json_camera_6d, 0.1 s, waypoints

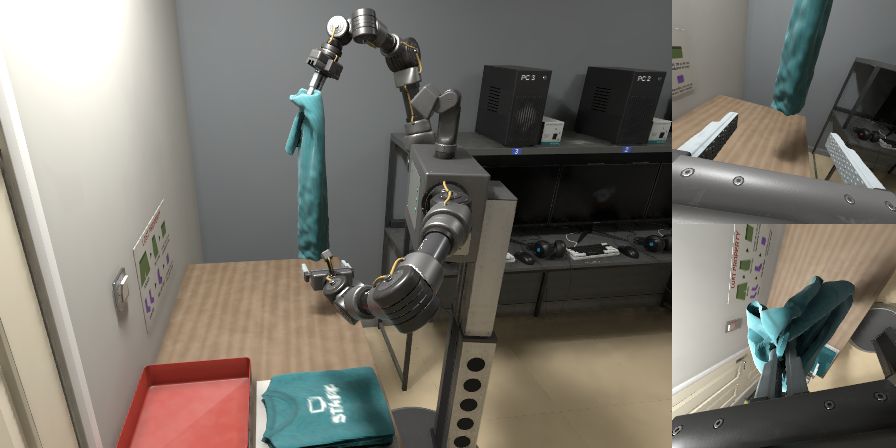R -74 -416 1421, -42 90 15, 65 18 74, 7. L -36 126 1331, -24 -26 94, 97 -7 22, 110. Base. Camera 1025, 2 -92 -39
{"right": {"position": [-0.074, -0.416, 1.421], "rotation": [-0.634, -0.403, 0.660, 0.651, 0.182, 0.737], "gripper": 0.007}, "left": {"position": [-0.036, 0.126, 1.331], "rotation": [-0.009, -0.963, -0.268, 0.972, -0.071, 0.225], "gripper": 0.110}, "base": [0.000, 0.000, 0.000]}

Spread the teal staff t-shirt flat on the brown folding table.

{"right": {"position": [-0.075, -0.407, 1.428], "rotation": [-0.803, -0.411, 0.431, 0.472, 0.001, 0.882], "gripper": 0.004}, "left": {"position": [-0.036, 0.139, 1.345], "rotation": [-0.013, -0.965, -0.261, 0.974, -0.072, 0.215], "gripper": 0.110}, "base": [0.000, 0.000, 0.000]}
